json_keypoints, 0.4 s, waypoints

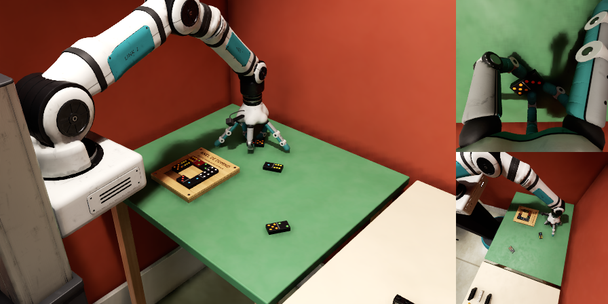R 721 42 764, 1 0 -100, 88 48 0, 39, tips 0 -27 132, 111 -36 131, 16 22 133, -16 22 133, -113 -37 129. Base. Camera -300 -720 1535, 64 55 -53, 63 -77 -3
{"arm": {"points": [720.6, 42.5, 883.6, 695.5, 28.5, 763.4, 747.0, 56.5, 763.7], "thumb": [0.0, -27.3, 132.3], "index": [111.2, -36.1, 130.8], "middle": [16.4, 22.0, 132.8], "ring": [-15.8, 22.1, 132.7], "little": [-112.6, -36.7, 129.1]}, "base": [0.0, 0.0, 0.000]}

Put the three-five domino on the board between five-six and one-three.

{"arm": {"points": [720.7, 43.4, 879.3, 695.8, 29.4, 759.1, 747.2, 57.3, 759.4], "thumb": [0.0, -26.5, 132.2], "index": [113.5, -36.8, 128.4], "middle": [16.5, 22.1, 132.7], "ring": [-16.0, 22.2, 132.7], "little": [-112.9, -36.9, 129.8]}}
